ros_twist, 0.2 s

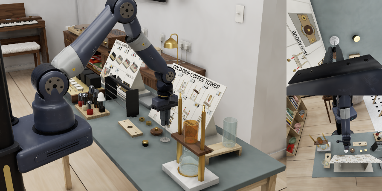R 524 -113 90, 1 0 -100, -99 17 -1, 13. Base. Camera -497 -1098 762, 63 69 -36, 73 -68 -2

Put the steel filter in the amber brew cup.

twist: {linear: {x: 0.001, y: -0.003, z: 0.036}, angular: {x: 0.00, y: 0.00, z: 0.00}}
gripper: {position: 0.009}
cmd_vel: {linear: {x: 0.000, y: 0.000}, angular: {z: 0.00}}
